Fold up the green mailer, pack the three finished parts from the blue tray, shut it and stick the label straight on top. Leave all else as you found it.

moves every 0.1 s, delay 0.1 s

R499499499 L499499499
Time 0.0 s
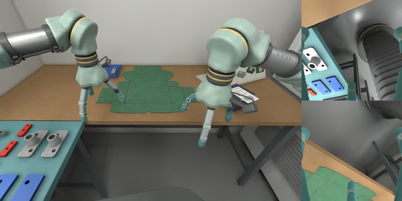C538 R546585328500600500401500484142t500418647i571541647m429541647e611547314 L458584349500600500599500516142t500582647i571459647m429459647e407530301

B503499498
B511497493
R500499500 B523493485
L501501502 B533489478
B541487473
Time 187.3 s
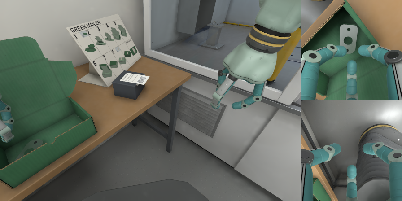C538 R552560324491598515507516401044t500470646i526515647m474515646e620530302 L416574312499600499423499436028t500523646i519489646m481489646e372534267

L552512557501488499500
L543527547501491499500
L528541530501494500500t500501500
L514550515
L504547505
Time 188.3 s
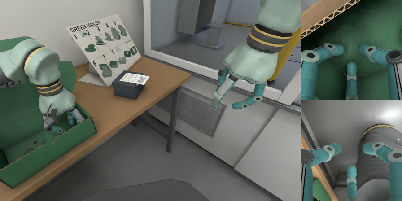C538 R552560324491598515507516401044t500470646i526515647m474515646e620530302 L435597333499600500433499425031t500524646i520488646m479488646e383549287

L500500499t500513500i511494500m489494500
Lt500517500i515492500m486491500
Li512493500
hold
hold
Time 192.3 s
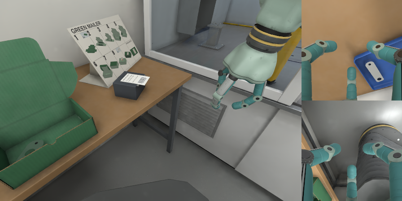C538 R552560325490598515507516402044t500471646i526515647m474515646e618531304 L326582305499600501435500424057t500537647i532482647m468482646e360541247

B540531500
B542533500
B539531501
B531525501
B519515500
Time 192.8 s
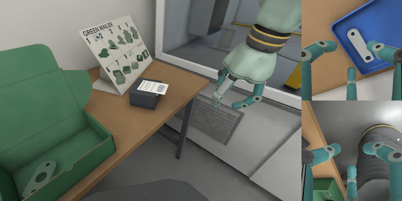C538 R553560324492599515507515401044t500470646i526515647m474515646e622530300 L328584304500600500434500424057t500537647i532482647m468482646e363541244

hold
hold
hold
hold
hold
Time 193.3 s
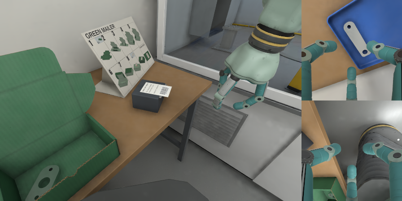C538 R552560324491598515507516402044t500470646i526515647m474515646e620531302 L327582304500600500435500424057t500537647i532482647m468482646e361541245

hold
hold
hold
hold
hold
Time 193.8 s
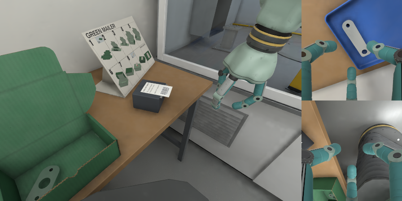C538 R552560324491598515507516401044t500470646i526515647m474515646e620530302 L327583304500600500434500424057t500537647i532482647m468482646e362541245

hold
hold
hold
L499508499500499500500
L498518499500498500500
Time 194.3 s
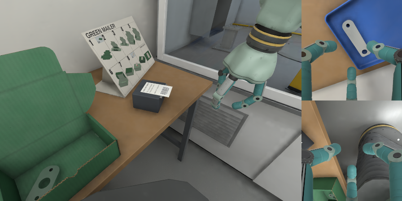C538 R552560324491598515507516401044t500470646i526515647m474515646e620530302 L327584304500600500435500424057t500537647i532482647m468482646e362541245

L497530498
L497535498
L498530498
L500521498
L501510499
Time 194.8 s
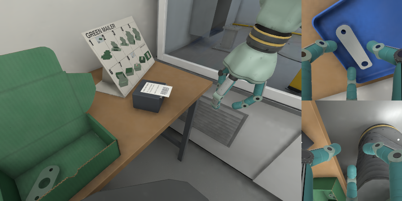C538 R552560324491598515507516401044t500470646i526515647m474515646e620530302 L326595304500600500436500423057t500537647i532482647m468482646e361546244

hold
hold
Lt500496500i496501500m503502500
Lt500488500i489505500m510506500
Lt500488500
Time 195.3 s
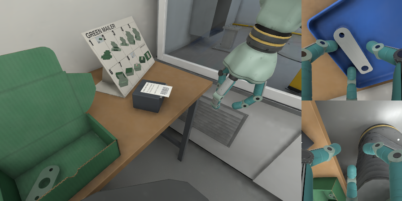C538 R552560324491598515507516401044t500470646i526515647m474515646e620530302 L326598304500600500436500423050t500533647i529484647m471483646e361548244

Lt500488500i490506500m510506500
Lt500497499i497502499m503502499
Lt500490495i488507494m512507494
Lt500482491i479513487m520513488
Lt500480490i479514487m520513488
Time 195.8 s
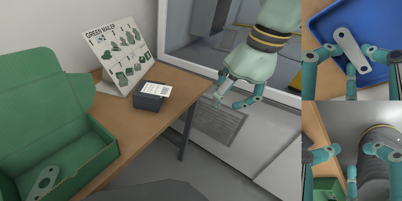C538 R552560324491598515507516401044t500470646i526515647m474515646e620530302 L326598304500600500436500423026t500525646i515488644m485488643e361548243

L501497499t500479490i483514489m517513489
L501492498t500478489i492513493m509512493
L501484498t500481491i493512494m507511494
L501472499i494511494m505511495
L501464500t500482492i495511495
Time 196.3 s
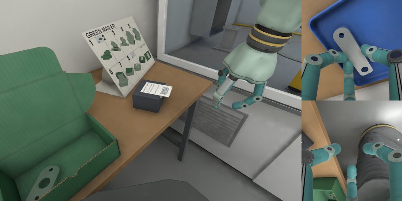C538 R552560324491598515507516401044t500470646i526515647m474515646e620530302 L326594304500600500436500423018t500525646i507488640m493489640e361546244

L501464500t500483492i496511496m504511496
L501471500500499500500m503510496
L501481500i497511496
hold
hold
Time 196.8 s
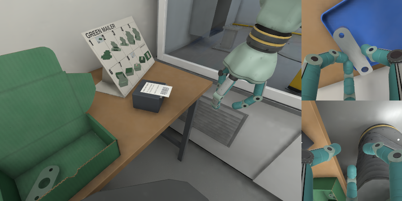C538 R552560324491598515507516401044t500470646i526515647m474515646e620530302 L325584304500600500436500423018t500525646i507489640m493489640e362541246

hold
L502498499
Lm502511497
hold
B497498500
B487490500
B475481500
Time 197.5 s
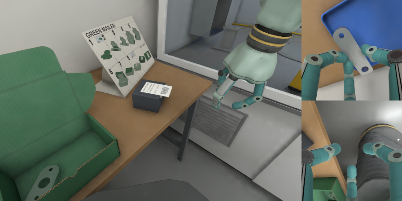C538 R552560324491599515507515401044t500470646i526515647m474515646e621530302 L326584304500600500436500423018t500525646i507489640m492489641e363541246

Lt500483492i498511496 B464473499
B458468499
B457467499
B462472500
B473480500
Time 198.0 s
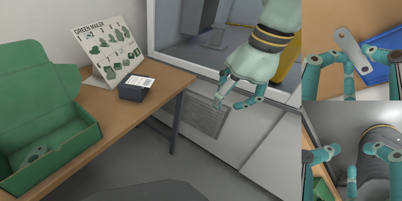C538 R552560324491598515507516402044t500471646i526515647m474515646e618531304 L325583304500600501436500423018t500525646i507489640m492489641e359541248

B486489500
Li498512496m502511496
hold
L499499499
hold
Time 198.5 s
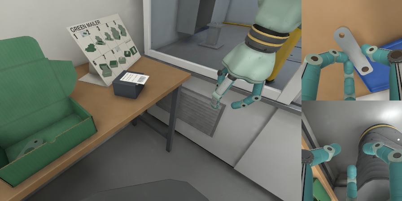C538 R552561324491599514507515401044t500470646i526515647m474515646e621530301 L326584304500600500436500423018t500526646i507489640m493489640e363541246

hold
Lt500481492i497513496m503512496
hold
hold
hold
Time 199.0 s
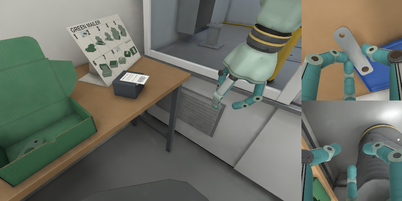C538 R552560324491598515507516401044t500470646i526515647m474515646e620530302 L325584304500600500436500423018t500526646i507489641m492489641e362541246

Lt500482492i499512496m502512496
hold
hold
L508498497t500483492m501511496
L516497493
L530495487500501500500
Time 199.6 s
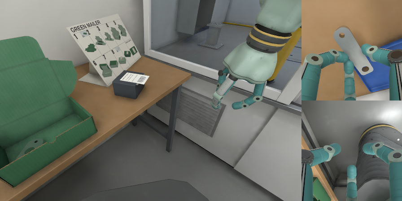C538 R552560324491598515507516401044t500470646i526515647m474515646e620530302 L326584304500600500436500423018t500526646i507490640m492490641e362541246

L543492481t500481491i499512496m502511496
L554490476500502500500t500479491i498513496m503512496
L560489473i497513495m503512495
L564490473500502500500
L567490473
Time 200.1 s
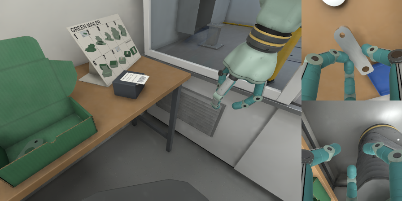C538 R552560324491598515507516401044t500470646i526515647m474515646e620530302 L345581296499600500435500424018t500526646i507490640m492490640e359546229

L569490476500502499500
L570490478
L571489484
L572489489
L572488501
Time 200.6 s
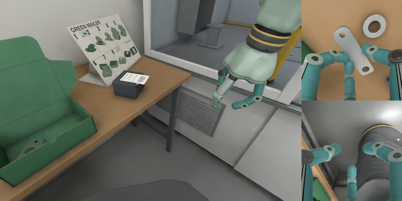C538 R552560324491598515507516401044t500470646i526515647m474515646e620530302 L371578288499600501434500425018t500526646i507490640m492490640e358548224

L571488512
L564490527e509477552
L556493539i498514495m502513496
L551496548
L549497553
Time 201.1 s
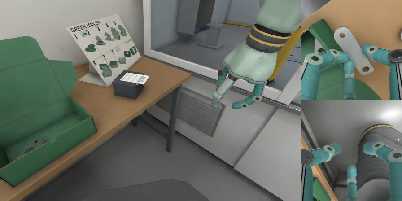C538 R552560324491598515507516401044t500470646i526515647m474515646e620530302 L397574294499600500433500425018t500526646i507490640m492490640e361541240

L549498555
L548498556
L546499556
L544500555
L543504554
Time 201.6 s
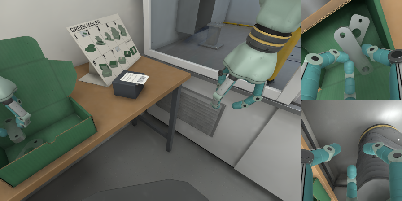C538 R552560324491598515507516401044t500470646i526515647m474515646e620530302 L419574319500600500433500425018t500526646i507490640m492490640e375535272

L541511551t500480491i499513496m501512496
L530525540
L518539526
L506547512
L501547504
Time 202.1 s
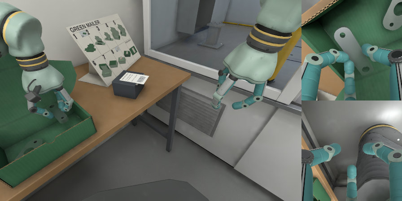C538 R552560324491598515507516401044t500470646i526515647m474515646e620530301 L432583336500600500433500425018t500527646i507490640m492490640e385541287

L499537500
L499527499
L499516498
L499509498
L500503498
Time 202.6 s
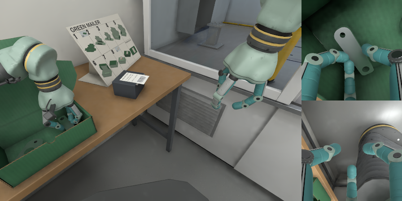C538 R552560324491598515507516401044t500470646i526515647m474515646e620530301 L432597337500600500433500425018t500527646i507490640m492490640e383549287

L500501498t500484494i497507497m503505498
Lt500495498i500504499m500503499
Lt500501500i501500500m499500500
Lt500502500i502499500m498499500
Lt500503500i503498501m497499501
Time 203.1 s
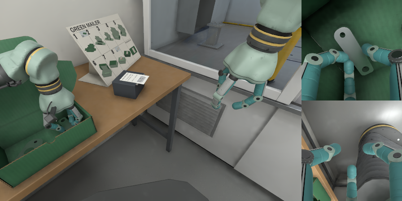C538 R552560324491598515507516401044t500470646i526515647m474515646e620530302 L432598337500600500433500425019t500528646i507490641m492490641e383549287

Lt500504500i504498501m496498501
Lt500505500i513496503m488496503
Lt500502500i515496504m486496504
Lt500499500i514497504m487497504
Li509498503m491498503
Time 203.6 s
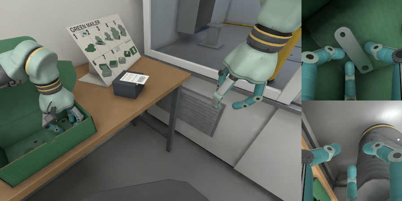C538 R552560324491598515507516401044t500470646i526515647m474515646e620530302 L432598337500600500433500425039t500533646i520485644m480486644e383549287

L500497499t500499500i505499502
L500489499m497499501
L500477499
L500461498i501500500
L499449496500501500500
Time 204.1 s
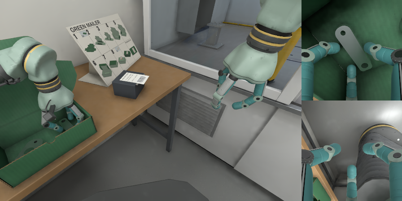C538 R552560324491598515507515401044t500470646i526515647m474515646e620530301 L432593337500600500433500425046t500532646i527484646m473484646e384545287

L493447485500506500500
L485452470500512500500t500503500i503499500m497499500
L471466452500520500500
L460480439500526500500
L452491432500530500500i501499500
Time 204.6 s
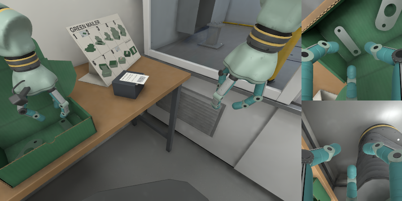C538 R552560324491598515507515401044t500470646i526515647m474515646e620530301 L426575327500600501423501436052t500534646i529483647m471483646e376535275

L448497429499531500500t500504500i503498500m496498500
L445500428499532501500
L442501430499532501500
L438503434499533501500t500501500m499499500
L435505441499532500500t500503500i504498500m497498500
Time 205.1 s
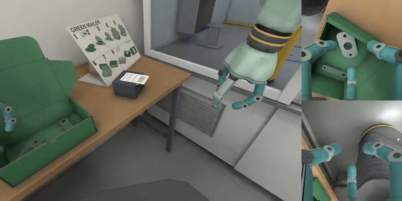C538 R552560324491598515507515401044t500470646i526515647m474515646e620530302 L404574298500600501403500477059t500538646i532481647m467481646e361539242

L434508452499531500500t500503500
L433511463499529500500t500503500e494527444
L433513471499527501500t500504500i503498500m496498500
L432515475499527501500
L434517478500526501500
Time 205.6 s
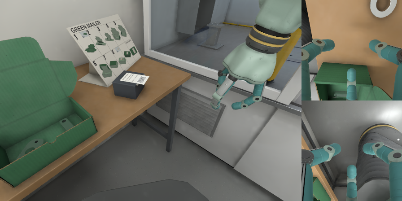C538 R552561324491598515507515401044t500470646i526515647m474515646e620531302 L379578282501600501401501516067t500542646i536480647m464479646e358549221

L442514481500522501500
L454510485500517501500
L471505490499510502500
hold
hold
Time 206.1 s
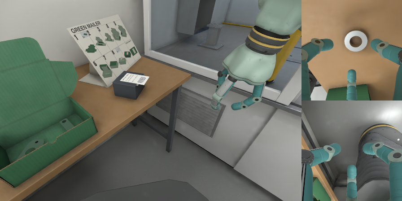C538 R552561325491598515507516401044t500470646i526515647m474515646e620531302 L356584275501600500410501544071t500544646i537479647m462478646e359558212

hold
hold
hold
L501499500
L502504503
L503511506
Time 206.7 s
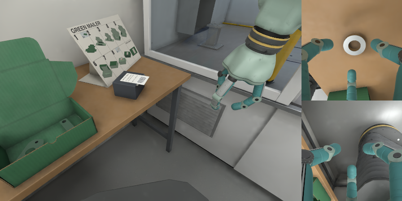C538 R552561324491598515507516401044t500470646i526515647m474515646e620531302 L356585275500600500411500545071t500544646i537479647m462478646e359558212

L504521508
L504528508
L503529506
L503525503
L502518500
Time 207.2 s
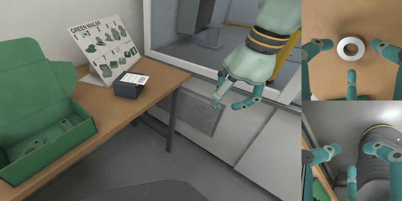C538 R552561324491598515507516401044t500470646i526515647m474515646e620531302 L357596278500600500411500545071t500544646i537479647m462478646e359560212

L502512499
L502506499
hold
hold
Lt500496500i496502500m504502500
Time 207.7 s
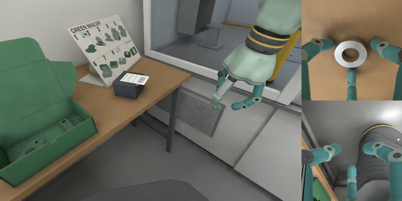C538 R552561324491598515507516401044t500470646i526515647m474515646e620531302 L357599278500600500411500545071t500544646i537479647m462478646e359561211

Lt500488500i490506500m510506500
Lt500488500i490506500m510506500
Lt500492500i494503500m507504500
Lt500494498i491505497m508504497
Lt500486495i481511492m519511492
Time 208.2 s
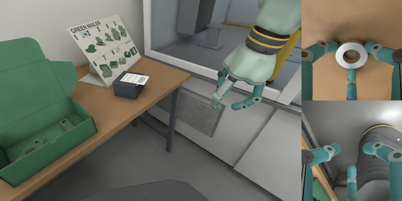C538 R552561324491598515507516401044t500470646i526515647m474515646e620531302 L357599278500600500411500545052t500533647i529483647m470483647e359561211

Lt500479491i472516486m527516487
Lt500480492i474515487
L501497499
L502492500
L503486501
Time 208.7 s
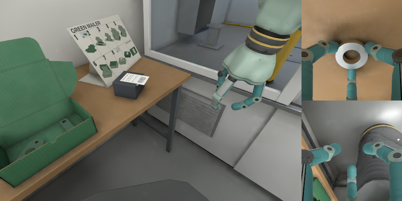C538 R552561324491598515507516401044t500470646i526515647m474515646e620531302 L357599278500600500411500545048t500532646i528484646m472484645e359561211

L504476503m525514489
L505469505
L505469504
L505474503
L504484501
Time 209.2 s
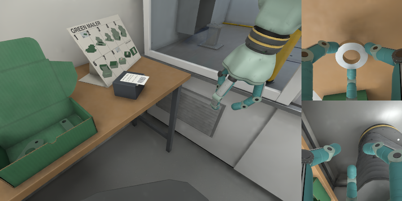C538 R552561324491598515507516401044t500470646i526515647m474515646e620531302 L358590280500600500411500545048t500532646i528484646m472484646e359557214

hold
L501496499
Li474514488m524515489
hold
L501498499
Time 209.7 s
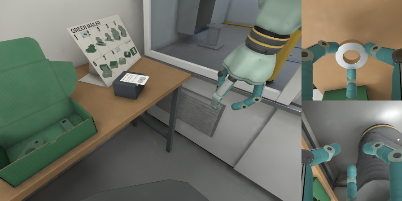C538 R552561324491598515507516401044t500470646i526515647m474515646e620531302 L359587280500600500411500545048t500532646i528484646m472484646e358555215

L504497499
L509495499500501500500
L519491500500502500500
L532486502500503500500
L544481504500504500500
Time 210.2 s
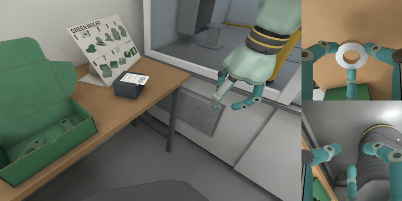C538 R552561324491598515507516401044t500470646i526515647m474515646e620531302 L364585280500600500411500546048t500532646i528484646m472484646e359554216

L553478505500504500500
L557478506500505500500
L559480509500505499500
L557482515500506499500
L555485523500506499500
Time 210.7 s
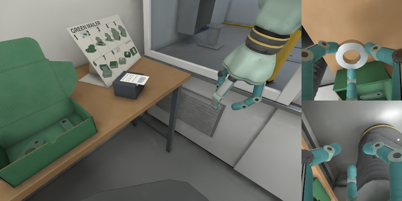C538 R552561324491598515507516401044t500470646i526515647m474515646e620531302 L386577284499600500415499552048t500532646i528484646m472484646e359545226

L552489531500506499500
L550492538500506499500
L548495541500506499500
L547497543500506499500
L547499543501506499500
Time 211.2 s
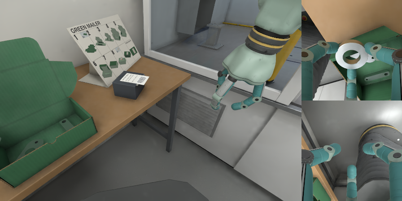C538 R552561324491598515507516401044t500470646i526515647m474515646e620531302 L407574299499600499420500560048t500532646i528484646m472484646e364535248

L547501544501506499500
L546504543501506500500
L544509541501505500500
L536519533501504500500
L524533522
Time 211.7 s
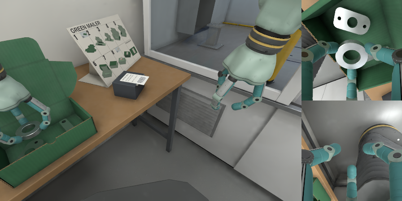C538 R552561324491598515507516401044t500470646i526515647m474515646e620531302 L425577317499600500425500566048t500532646i528484646m472484646e374533271

L512543510
L504547503
L500541499
L499531498500500499500
L499520498
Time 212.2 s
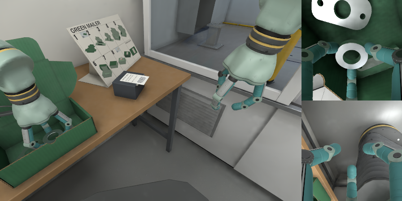C538 R552561324491598515507516401044t500470646i526515647m474515646e620531302 L428594320500600500425500566048t500532646i528484646m472484646e375541275

L499512499
L499506499
L500502499
L500500499t500490497i487507496m512508496
Lt500500501i499500500m501500500
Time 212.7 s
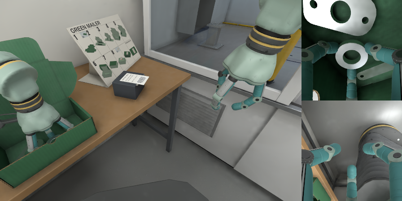C538 R552561324491598515507516401044t500470646i526515647m474515646e620531302 L428598319500600500425500566049t500532646i528484646m471484646e374545275

Lt500502500i501499500m499499500
Lt500502500i502499500m498499500
Lt500503499i503499500m497499500
Lt500503500i503498500m497498500
Lt500503500
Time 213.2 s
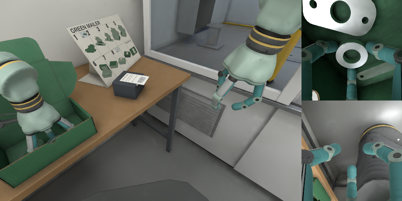C538 R552561324491598515507516401044t500470646i526515647m474515646e620531302 L428598319500600500425500566055t500536646i531482646m468482646e374545275

Lt500503500i502498500
Li502499500m499499500
Lm499499500
L500495499
L500486499
L500473499
L500458499t500501501
